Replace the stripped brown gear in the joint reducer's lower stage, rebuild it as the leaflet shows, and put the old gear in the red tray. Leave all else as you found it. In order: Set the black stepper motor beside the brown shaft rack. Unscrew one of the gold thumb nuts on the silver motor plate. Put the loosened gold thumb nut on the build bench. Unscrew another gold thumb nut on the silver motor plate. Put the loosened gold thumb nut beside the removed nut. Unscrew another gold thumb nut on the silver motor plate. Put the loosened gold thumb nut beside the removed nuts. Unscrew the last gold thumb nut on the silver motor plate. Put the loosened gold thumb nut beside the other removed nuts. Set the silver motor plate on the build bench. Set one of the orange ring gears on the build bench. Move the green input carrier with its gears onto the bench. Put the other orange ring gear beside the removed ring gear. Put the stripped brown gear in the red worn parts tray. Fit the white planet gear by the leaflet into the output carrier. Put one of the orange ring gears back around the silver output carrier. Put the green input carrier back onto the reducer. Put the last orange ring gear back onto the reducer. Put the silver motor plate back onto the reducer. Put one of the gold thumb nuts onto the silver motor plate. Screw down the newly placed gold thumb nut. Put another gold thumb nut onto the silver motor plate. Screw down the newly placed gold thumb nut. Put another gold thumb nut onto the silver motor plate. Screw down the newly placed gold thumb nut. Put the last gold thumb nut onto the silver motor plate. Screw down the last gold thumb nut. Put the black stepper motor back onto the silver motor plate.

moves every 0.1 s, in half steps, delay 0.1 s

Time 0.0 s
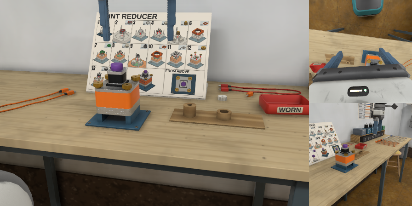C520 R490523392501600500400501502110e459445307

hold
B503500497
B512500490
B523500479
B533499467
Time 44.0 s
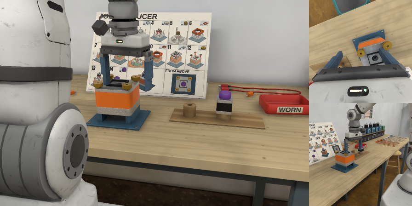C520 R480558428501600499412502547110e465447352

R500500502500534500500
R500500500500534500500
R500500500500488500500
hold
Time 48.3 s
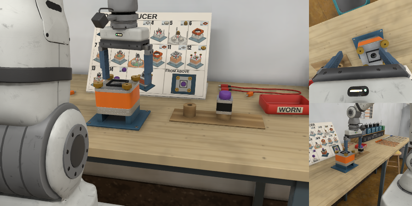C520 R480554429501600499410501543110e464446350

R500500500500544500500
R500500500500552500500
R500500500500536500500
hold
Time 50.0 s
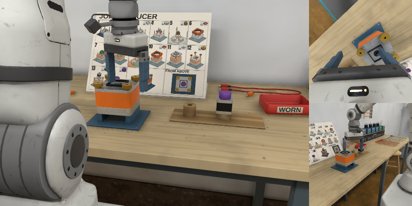C520 R481558428501600499428501569110e465447352

hold
hold
hold
R500498500500500500496
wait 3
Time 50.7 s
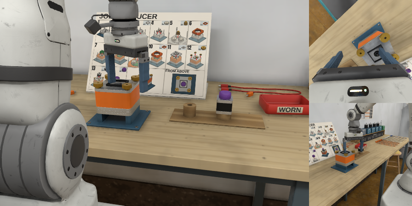C520 R480558428501600499428501569106e465447352

R500500500500500500496
hold
R500500500500500500496
hold
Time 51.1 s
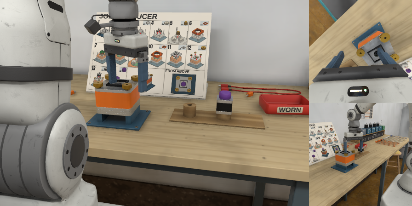C520 R480558429501600499428501569098e465447352

R500500500500500500496
hold
R500500500500500500496
hold
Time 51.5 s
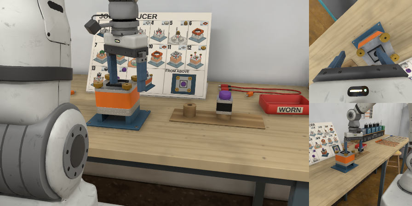C520 R480558429501600499428501569090e465447352

R500500500500500500496
hold
R500500500500500500496
hold
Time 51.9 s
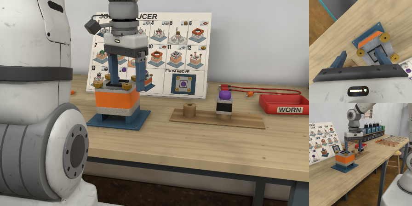C520 R480558429501600499428501569082e465447352

R500500498500500500496
hold
R500500500500500500496
hold
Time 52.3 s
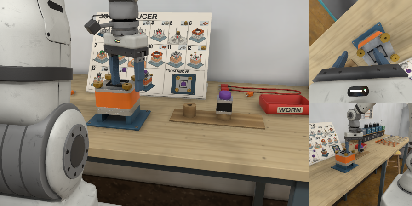C520 R480558428501600499428501569074e465447352

R500500500500500500496
hold
R500500500500500500496
hold
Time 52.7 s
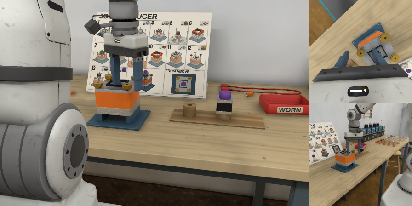C520 R480558428501600499428501569066e465447352

R500500500500500500496
hold
R500500500500500500496
hold
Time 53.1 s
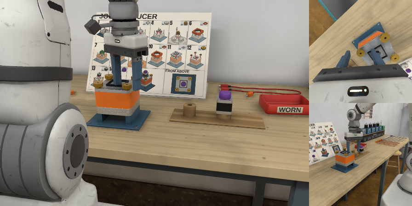C520 R480558428501600499428501569058e465447352

R500500500500500500496
hold
R500500500500500500496
hold
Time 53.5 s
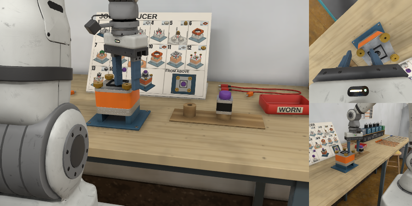C520 R480558429501600499428501569050e465447352

R500500500500500500496
hold
R500500500500500500496
hold
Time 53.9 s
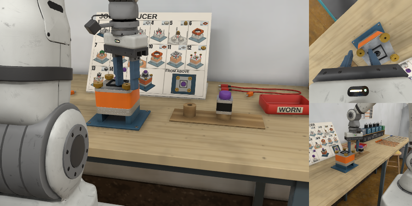C520 R480558429500600499428501569042e465447352

R500500500500500500496
hold
R500500500500500500496
hold
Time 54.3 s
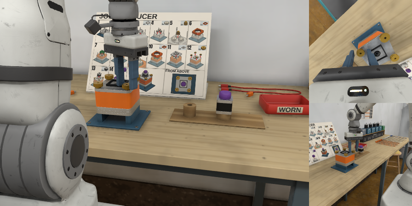C520 R480558429500600499428501569034e465447352

R500500500500500500496
hold
R500500498500500500496
hold
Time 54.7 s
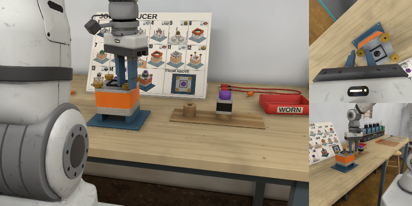C520 R480558429500600499428501569026e465447352

R500500500500500500496
hold
R502500500500500500496
hold
R500500500500500500496
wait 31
R500500500500482500500
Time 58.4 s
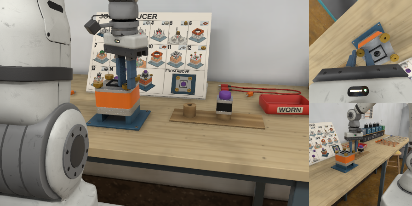C520 R480558428500600499428501569024e465447352

R500498500500450500500
R500498500500426500500
R500498500500416500500
R500498500500416500500
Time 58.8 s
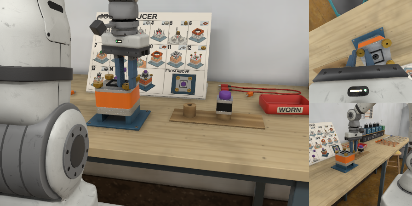C520 R480558428501600499411501545024e465447352

R500498500500416500500
R500498500500416500500
R500498500500416500500
R500498500500416500500
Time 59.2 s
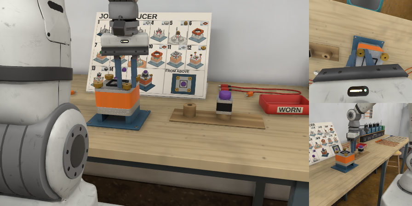C520 R480558428501600500401501487024e465447352

R500498500500416500500
R500498500500414500500
R500498500500414500500
R500498500500416500500
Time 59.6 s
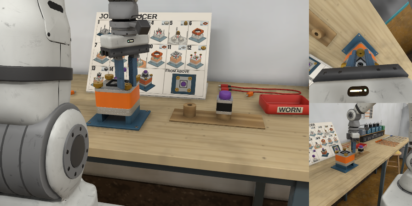C520 R480558428501600500425501434024e465447352

R500498500500416500500
R500498500500416500500
R500498500500416500500
R500498500500416500500
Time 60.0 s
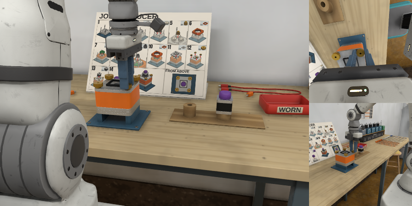C520 R480558428501600501476501403024e465447352

R500498500500416500500
R500498500500416500500
R500498500500414500500
R500498500500414500500
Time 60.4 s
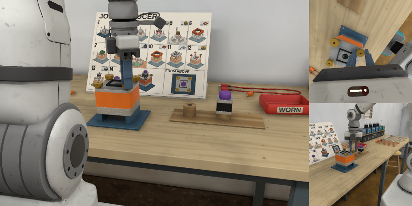C520 R481558428500600501534501406024e465447352

R500498500500434500500
R500500500500466500500
hold
hold
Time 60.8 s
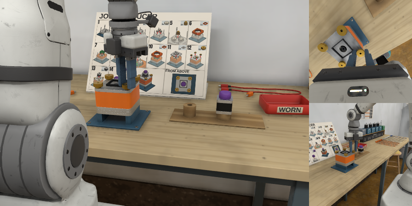C520 R481558428500600501572501430024e465447352

hold
hold
R500498500
hold
hold
R500500500
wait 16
R500500500500500500540
R500500500500500500540
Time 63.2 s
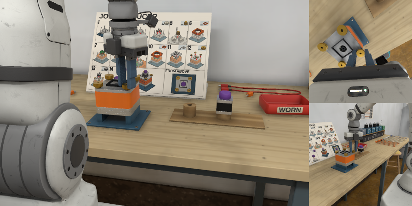C520 R481558428500600501572501431024e465447352

R500500500500500500540
R500500500500500500540
R500500500500500500540
R500500500500500500540
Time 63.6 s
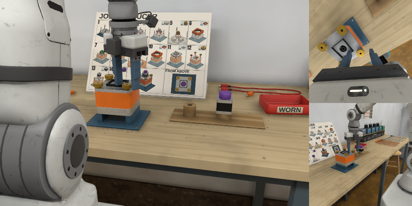C520 R481558428500600501572501431057e465447352

R500500500500500500540
R500500500500500500539
hold
hold
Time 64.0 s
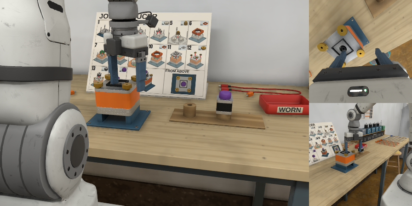C520 R481558428500600501572501431093e465447352

hold
hold
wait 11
R500494500
R500488500
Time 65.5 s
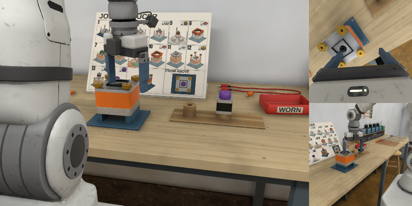C520 R481558428500600501572501431110e465447352

R500486500
R498488498
R498488498
R498488500
